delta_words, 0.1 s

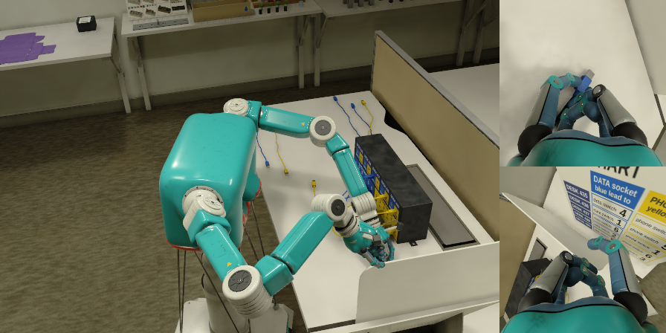R 278 990 951, 63 77 -10, -76 64 11, 0, tips 0 17 96, 19 0 123, 0 -16 70, -18 0 123. L 375 1289 1213, 30 76 -57, 36 -64 -68, 0, tips 0 -18 96, 12 0 121, 0 16 68, -12 0 121. Base. Camera 2014, -4 58 81, 100 7 0

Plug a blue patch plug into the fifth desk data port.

R right 0t500506489i500500500m500499507r500500500 L left 2 up 14 near 1 tipaway 0t500494489i487500493m500500509r513500493 B500500500
